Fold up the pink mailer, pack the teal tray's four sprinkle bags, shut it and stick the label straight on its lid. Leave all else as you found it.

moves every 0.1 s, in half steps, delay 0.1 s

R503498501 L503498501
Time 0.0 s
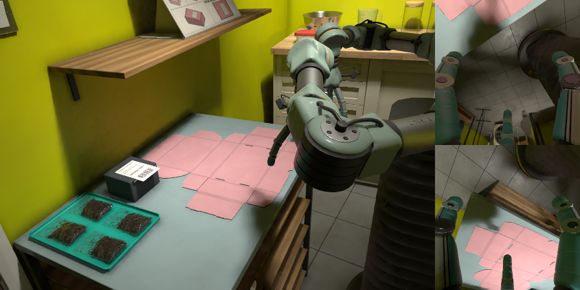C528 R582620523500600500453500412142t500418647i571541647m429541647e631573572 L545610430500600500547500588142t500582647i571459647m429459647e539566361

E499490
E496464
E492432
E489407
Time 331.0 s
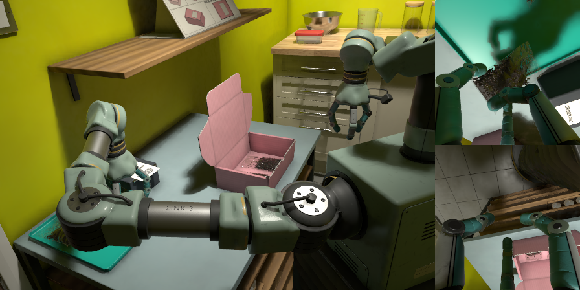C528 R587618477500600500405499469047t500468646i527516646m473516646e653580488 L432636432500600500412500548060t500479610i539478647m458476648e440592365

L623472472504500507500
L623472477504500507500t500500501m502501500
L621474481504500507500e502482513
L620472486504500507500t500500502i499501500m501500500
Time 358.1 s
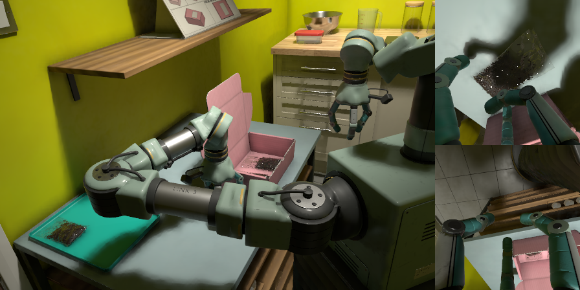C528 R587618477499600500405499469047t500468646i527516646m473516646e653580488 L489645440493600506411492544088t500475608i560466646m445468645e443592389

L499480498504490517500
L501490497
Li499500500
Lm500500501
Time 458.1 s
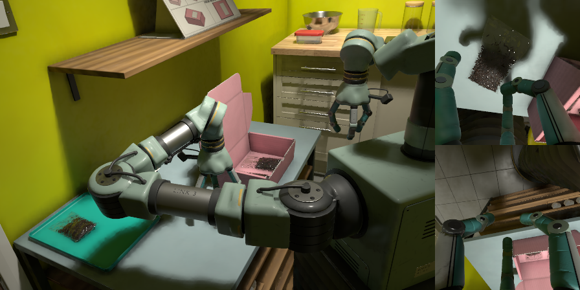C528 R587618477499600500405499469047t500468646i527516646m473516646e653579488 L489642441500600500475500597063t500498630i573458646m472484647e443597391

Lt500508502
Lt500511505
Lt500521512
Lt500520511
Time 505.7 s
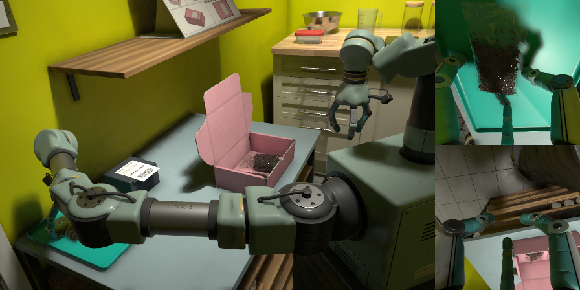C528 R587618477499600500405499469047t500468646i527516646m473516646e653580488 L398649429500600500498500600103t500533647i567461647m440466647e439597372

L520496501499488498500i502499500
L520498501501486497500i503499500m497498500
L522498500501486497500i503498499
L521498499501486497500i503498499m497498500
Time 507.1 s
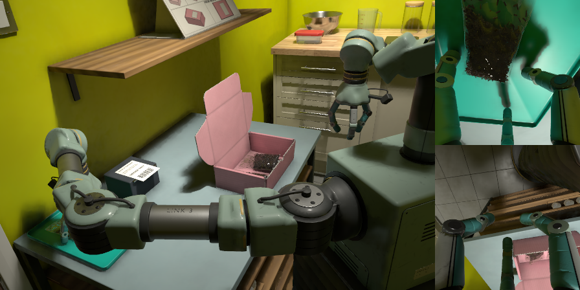C528 R587618477499600500405499469047t500468646i527516646m473516646e653580488 L405649430504600499478502597114t500533647i574458646m434462647e439598369

L502498499
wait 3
Li500499499
Li498501501
Li497501501
Li497502501
hold
Li498502501
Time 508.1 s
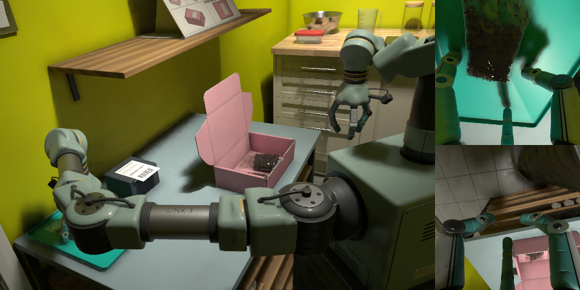C528 R587618477499600500405499469047t500468646i527516646m473516646e653580488 L405649430504600499478502597112t500533647i571459646m434462647e439598369

Li497502501
hold
hold
Li497501501
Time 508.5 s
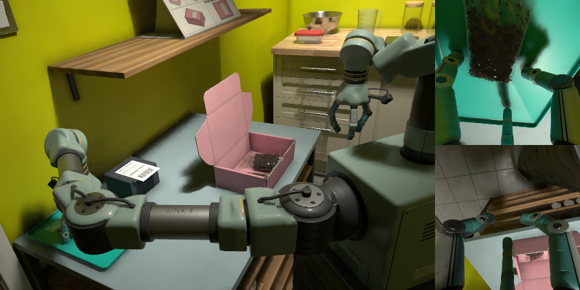C528 R587618477499600500405499469047t500468646i527516646m473516646e653580488 L405649430504600499478502597110t500533647i569460647m434462647e439598369

hold
Li498501500
hold
hold
hold
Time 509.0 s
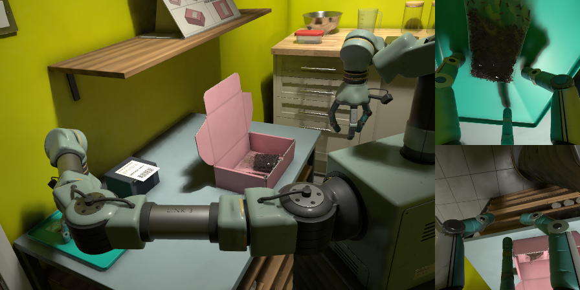C528 R587618477499600500405499469047t500468646i527516646m473516646e653580488 L405649430504600499478502597109t500533647i567461647m434462647e439598369

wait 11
Lt500491499
Lt500490498i498501500
Lt500489497
Lt500490497
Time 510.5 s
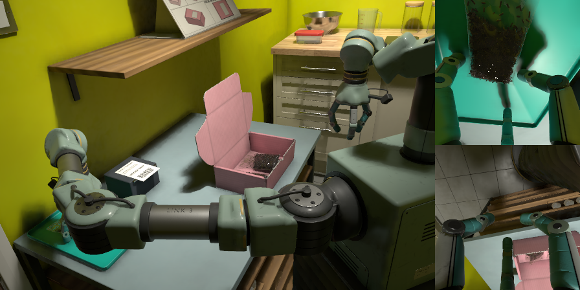C528 R587618477499600500405499469047t500468646i527516646m473516646e653580488 L405649430504600499478502597103t500524645i568460646m434462647e439598369

Lt500490498
Lt500492498
Lt500496500
Lt500502501
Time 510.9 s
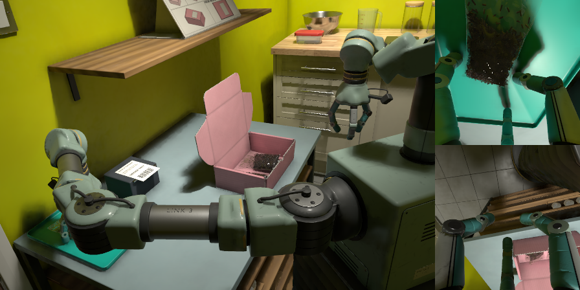C528 R587618477499600500405499469047t500468646i527516646m473516646e653580488 L405649430504600499478502597101t500517644i570458645m434462647e439598369

Lt500507502
Lt500510502
hold
Lt500501501
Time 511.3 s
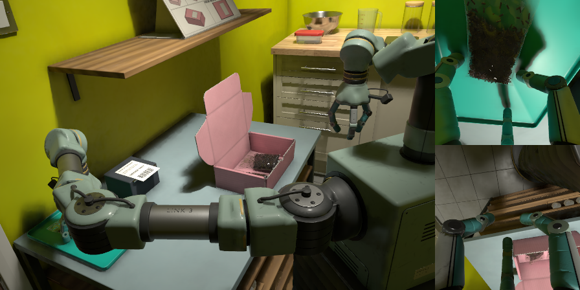C528 R587618477499600500405499469047t500468646i527516646m473516646e653580488 L405649430504600499478502597104t500526646i568460646m434462647e439598369

Lt500496500
Lt500492499
L504494499t500490497
L506488498
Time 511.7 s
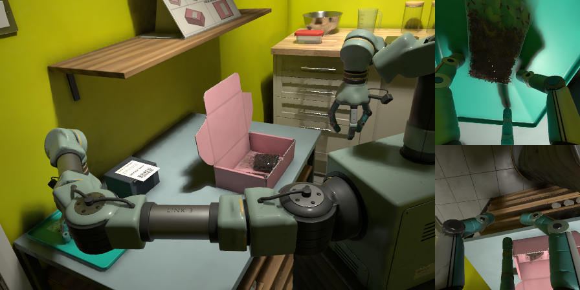C528 R587618477499600500405499469047t500468646i527516646m473516646e653580488 L405649430504600499478501597102t500523647i568460646m434462647e439598369

L508478497t500497498
L509472496t500501499
L511474498t500505500
L509478499t500507500
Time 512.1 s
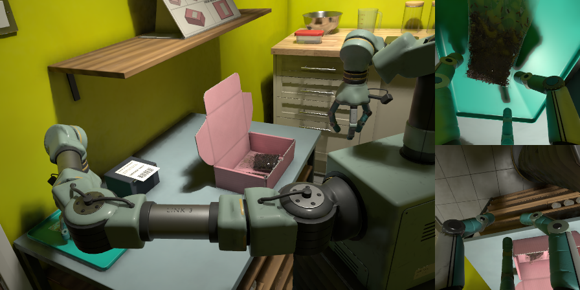C528 R587618477499600500405499469047t500468646i527516646m473516646e653580488 L406646429504600499478502597102t500521645i569459645m434462647e439597369

L506486498t500507500
Lt500503501
Lt500499501
Lt500497501
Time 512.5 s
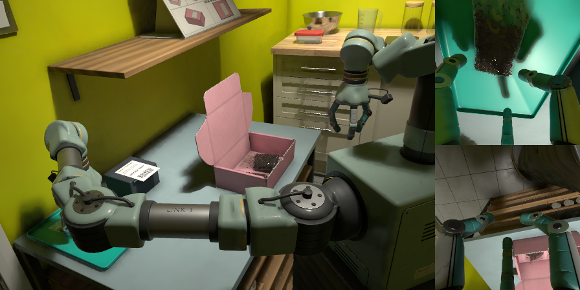C528 R587618477499600500405499469047t500468646i527516646m473516646e653580488 L407644429504600499478502597103t500527646i566462647m434462647e439596369

hold
Lt500508500i499501500
Lt500508500
Lt500508500
Lt500509500
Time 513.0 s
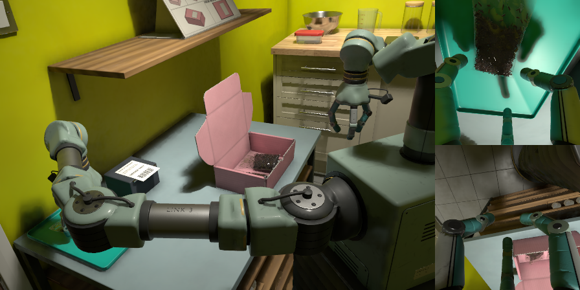C528 R587618477499600500405499469047t500468646i527516646m473516646e653580488 L407644429504600499478502597107t500533646i565463647m434462647e439596369

hold
hold
hold
hold
Lt500499500
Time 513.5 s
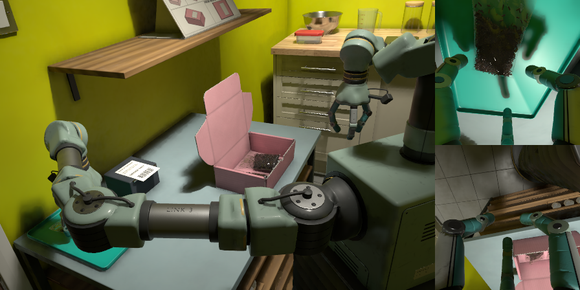C528 R587618477499600500405499469047t500468646i527516646m473516646e653580488 L407644429504600499478502597111t500539646i565463647m434462647e439596369

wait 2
L499498498500498500500t500501500
L496500498t500501500
L495504496500496500500
L495506496500494500500
L497508495
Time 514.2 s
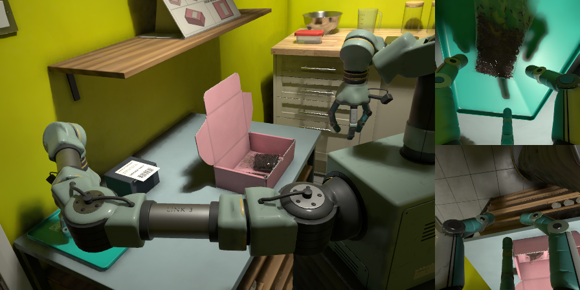C528 R587618477499600500405499469047t500468646i527516646m473516646e653580488 L406645429504600499476502597111t500540646i565463647m434462647e439597369

L498510497
L501510497501498502500
L502512499
L503510498
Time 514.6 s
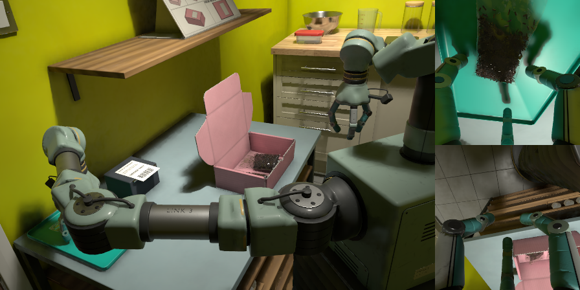C528 R587618477499600500405499469047t500468646i527516646m473516646e653580488 L405647429504600500474501597111t500540646i565463647m434462647e439598369

L503508498
hold
hold
hold
hold
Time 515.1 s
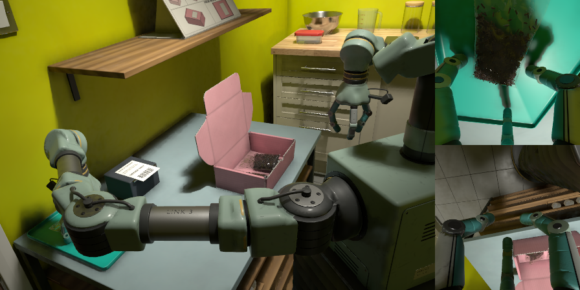C528 R587618477499600500405499469047t500468646i527516646m473516646e653580488 L405649429504600500474501596111t500540646i565463647m434462647e439598368

Lt500490500
Lt500489501
Lt500489501i499500500
Lt500488500
Lt500486498i499501500
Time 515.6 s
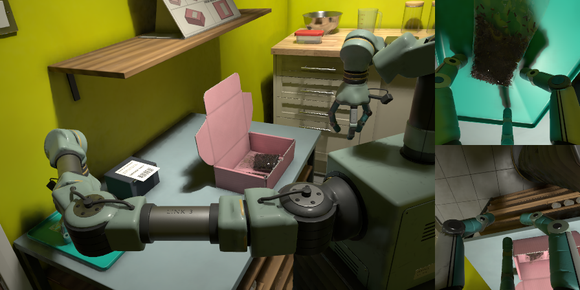C528 R587618477499600500405499469047t500468646i527516646m473516646e653580488 L405649429504600500474501596105t500530647i565462646m434462647e439598368

Lt500484495
Lt500482493i496505502
Lt500483492i491508504
Lt500492496i490509504
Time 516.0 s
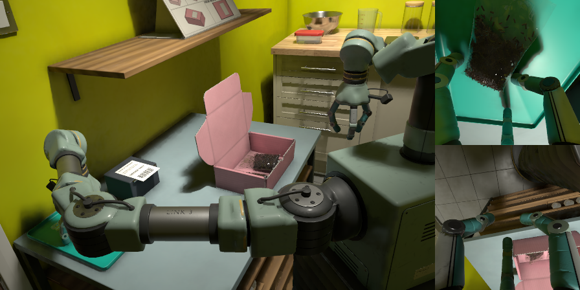C528 R587618477500600500405499469047t500468646i527516646m473516646e653580488 L405649429504600500474501596093t500511642i567462646m434462647e439598368

Lt500508503i491507503
Lt500520508i491505502
Lt500523509i492502502
Lt500516505i495499501
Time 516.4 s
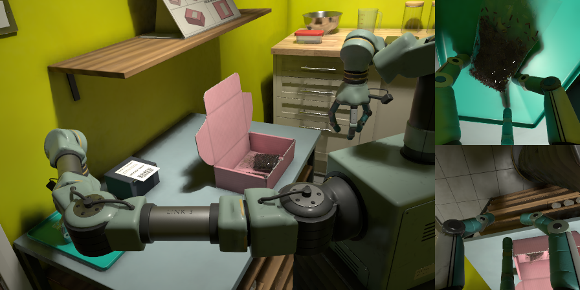C528 R587618477499600500405499469047t500468646i527516646m473516646e653580488 L405649429503600499474502596096t500520646i562466648m434462647e439598368

Lt500501501i498496500
Lt500497499i501496499
Lt500498500i501499500
Lt500501500i501502500m499500500
Lt500503500i502502501m498499500
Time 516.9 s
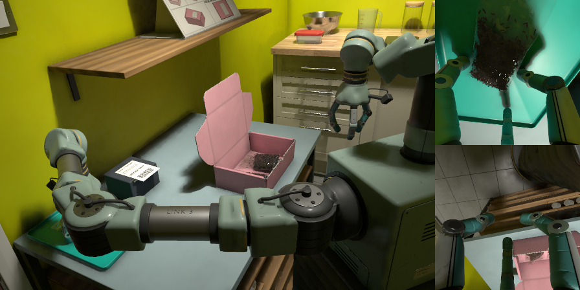C528 R587618477499600500405499469047t500468646i527516646m473516646e653580488 L405649429503600500474501596100t500526648i561463648m433462647e439598368

Lt500505500i503501501m497498500
Lt500506500i504499501m497498500
Lt500517499i508496499m498498500
Lt500530498i509496498m499499500
Lt500540496i508496497m499500500
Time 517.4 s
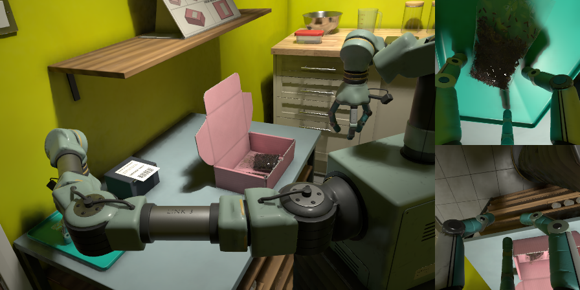C528 R587618477499600500405499469047t500468646i527516646m473516646e653580488 L405649429503600499474501596116t500538647i567461648m430459647e439598368

Lt500537494i506497497
Lt500513498i496502499m506504500
Lt500496502i489506501m511506500
Lt500490504i488507501m510506500
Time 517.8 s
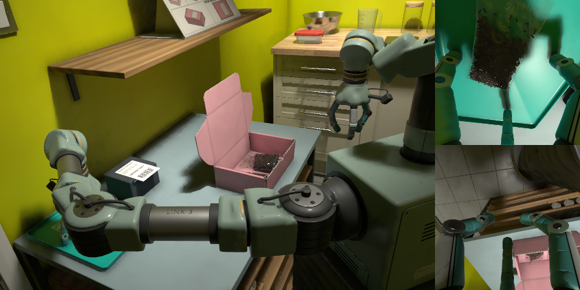C528 R587618477499600500405499469047t500468646i527516646m473516646e653580488 L405649429504600500474501596139t500575644i570460646m433461647e439598368

L502488499t500496502i494503501m503502500
L501482497t500495502i494503503m503502502
L495476496500504500500t500491501i490506503m509505503
L490476495501510502500t500488501i487508503m513507503
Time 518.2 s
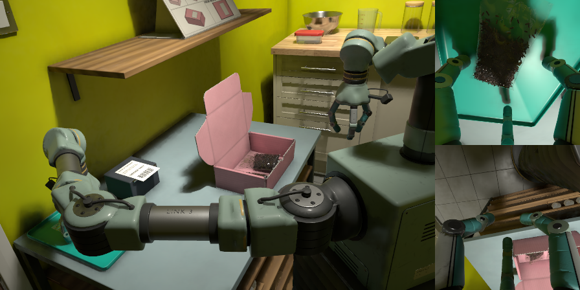C528 R587618477499600500405499469047t500468646i527516646m473516646e653580488 L405648428504600500474501596120t500566647i560465648m440466648e439598368

L483480496501516502500t500502499i501499498m499499498
L477486498501522504500t500507499i504497497m496498497
L472490501501526504500t500506499i505497498m495497498
L468492502501526504500t500495500i494504500m506503500
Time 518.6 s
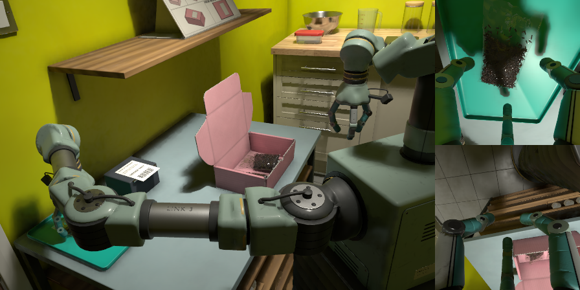C528 R587618477499600500405499469047t500468646i527516646m473516646e653580488 L401645428502600500486501599115t500565647i557467647m444467647e439596370

L469492501501522504500t500501499i500500499m499500499
L474492500501518504500t500503500m498499499
L486494500t500504500
hold
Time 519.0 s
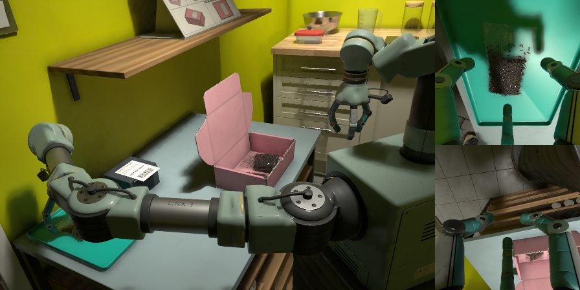C528 R587618477499600500405499469047t500468646i527516646m473516646e653580488 L395644429500600500498500600115t500566647i557467647m444468647e440595374

L499496498500502500500
hold
hold
hold
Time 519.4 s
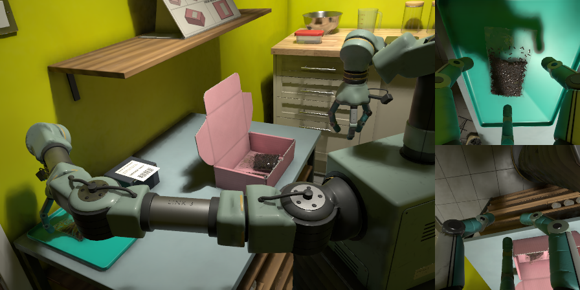C528 R587618477499600500405499469047t500468646i527516646m473516646e654580488 L395644429500600500499500600116t500566647i557467646m443467646e440595374

hold
L503496493500498500500 B500501498
L504498483 B500502495
L501498473500496500500 B500503491
L501498461500494500500 B500504487
L500496454500492500500 B500505483
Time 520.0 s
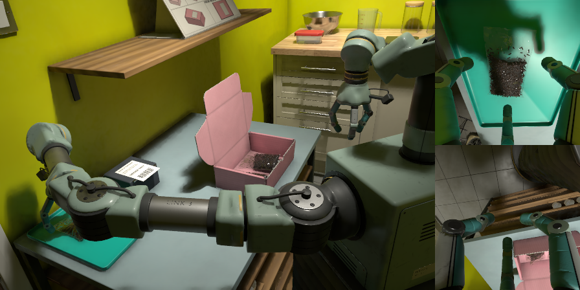C528 R588618476499600500405499470047t500468646i527516646m473516646e654580487 L395644429500600500499500600116t500566647i557467646m443467646e439595374

L501496446500490500500 B500506481
L502496440500490500500 B500507480
L500496436500490500500 B500507479
L500496437500490500500 B500507479
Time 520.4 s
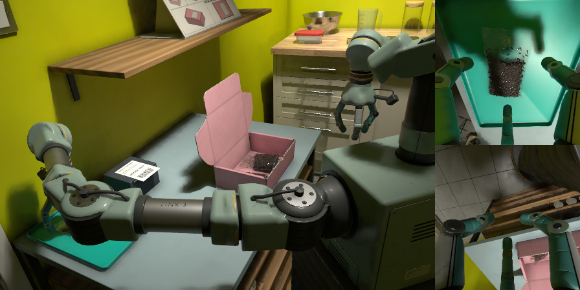C528 R591618475499600500403499475047t500468646i527516646m473516646e658580482 L395644429500600500499500600116t500566647i557467646m443467646e436596372

L500496442500490500500 B500507480
L500496446500492500500 B500506482
L500496453500492500500 B500505485
L502496462500494500500 B500504488
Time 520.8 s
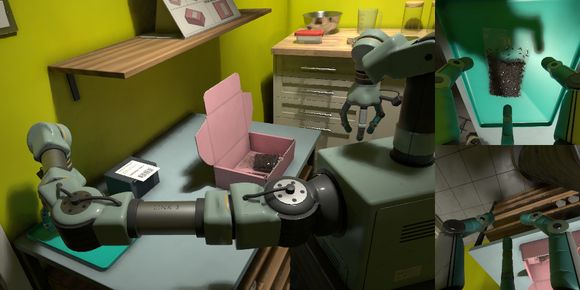C528 R594618474499600500402499481047t500468646i527516646m473516646e662580477 L395644429500600500499500600116t500566647i557467646m443467646e433598371

L503496473 B500503491
L501496483500498500500
hold
hold
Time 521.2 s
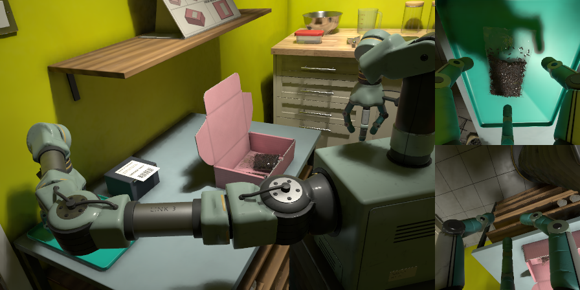C528 R596618473499600500401499484047t500468646i527516646m473516646e663580474 L395644429500600500499500600116t500566647i557467646m443467646e432599369

hold
Lt500498500i499501500m501501500
L501500499t500496500i496502501m504502501
L503506500t500492500i491505501m509505501
L503510500t500499500i497502500m503502500
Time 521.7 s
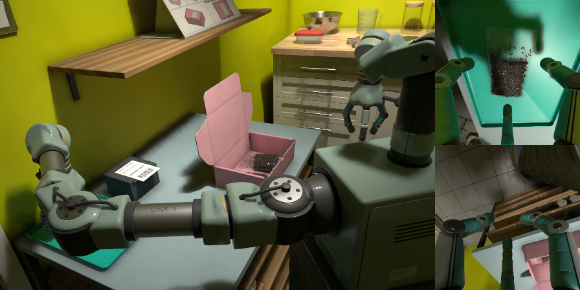C528 R596618473499600500401499484047t500468646i527516646m473516646e663580474 L395645428500600500499500600107t500562647i553469647m447469647e432599369

L504512502t500495500i493504500m507504500
L503512500t500502500i503498500m497498500
L501512501500498500500m496498500
L501510501
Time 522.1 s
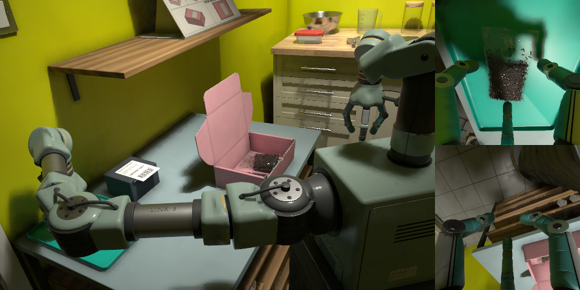C528 R596618473499600500401499484047t500468646i527516646m473516646e663580474 L395647429500600500499500600103t500560647i551470647m449471647e432599369

L503508500
L503504500
hold
hold
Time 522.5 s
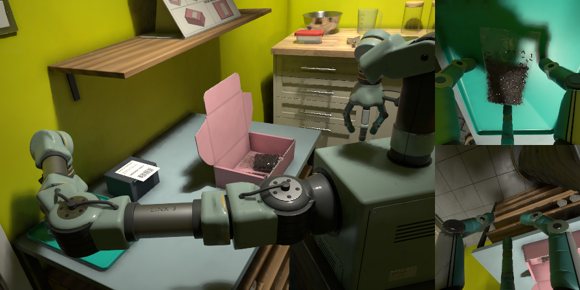C528 R596618473499600500401499484047t500468646i527516646m473516646e663580474 L395649429500600500498500600108t500562647i554469647m446469647e432599369

hold
Lm508504501
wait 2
Lm507504501
Lm507504500
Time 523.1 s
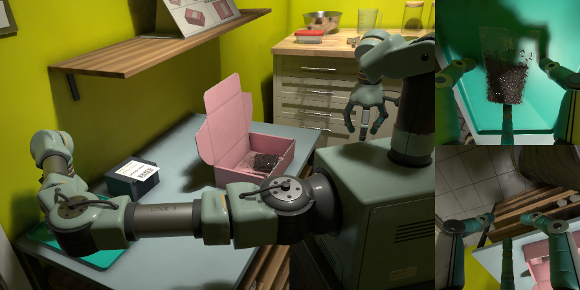C528 R596618473499600500401499484047t500468646i527516646m473516646e663580474 L395649429501600500498501600105t500562647i554468647m451471648e432599369

Lm507504500
hold
hold
hold
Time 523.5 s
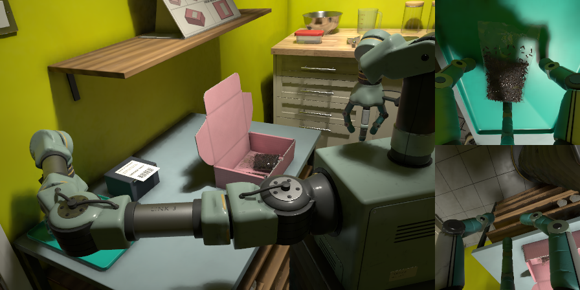C528 R596618473499600500401499484047t500468646i527516646m473516646e663580474 L395649429501600499498501600102t500562647i554468647m455474648e432599370

hold
L503496497
hold
hold
L501496499m504502500
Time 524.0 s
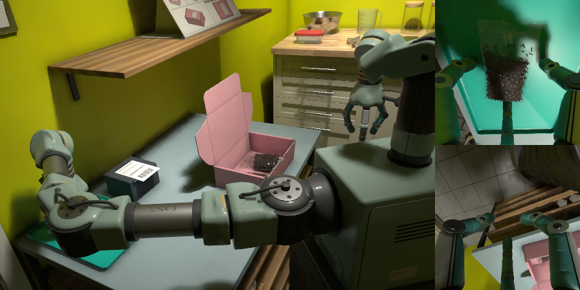C528 R596618473499600500401499484047t500468646i527516646m473516646e663580474 L395649429501600499498501600101t500562647i554468647m456475648e432599369

L500496500501498501500m504503500
L499496501501496501500m505503500
L500498503500496500500
L501498501500496500500m504502500
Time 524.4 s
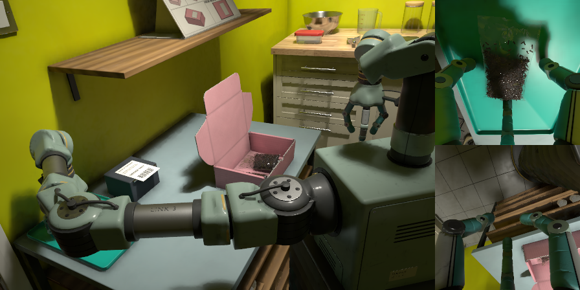C528 R596618473499600500401499484047t500468646i527516646m473516646e663580474 L395649429500600500496500600098t500562647i554468647m460477648e432599369

Lm504502500
L501496499m504503500
hold
Lm504503499
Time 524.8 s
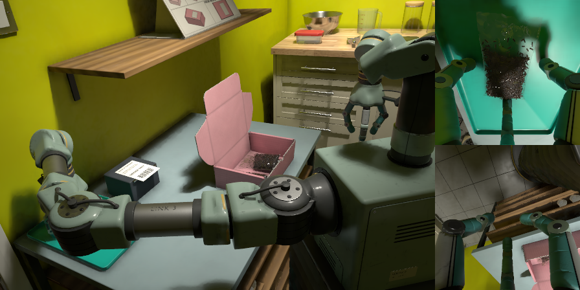C528 R596618473499600500401499484047t500468646i527516646m473516646e663580474 L395649430501600500495500600096t500562647i554468647m463478648e432599370

Lm504502499
Lm504502500
Lm502501500
hold
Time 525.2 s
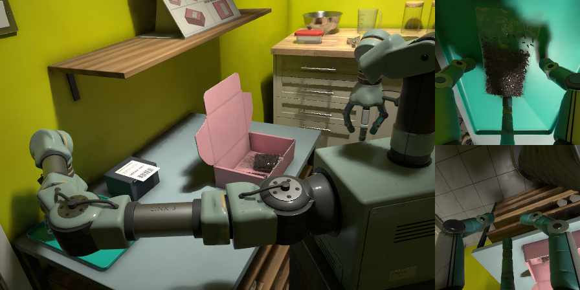C528 R596618473499600500401499484047t500468646i527516646m473516646e663580474 L395649430500600500495500600092t500562647i554468647m467481647e432599370

L501496499500498500500
Li497502500
hold
Li497502500
hold
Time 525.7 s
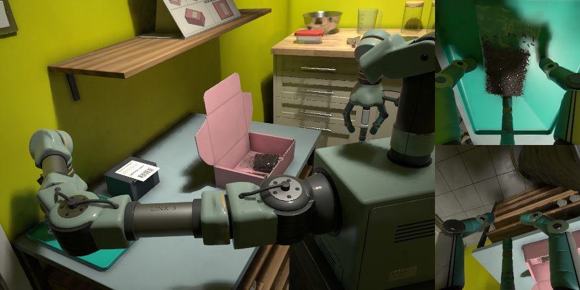C528 R596618473499600500401499484047t500468646i527516646m473516646e663580474 L395649430501600500494500600090t500562647i552470647m468481647e432599370

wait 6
L501496501
L500496503500496500500
L497496506
L497496506500494500500
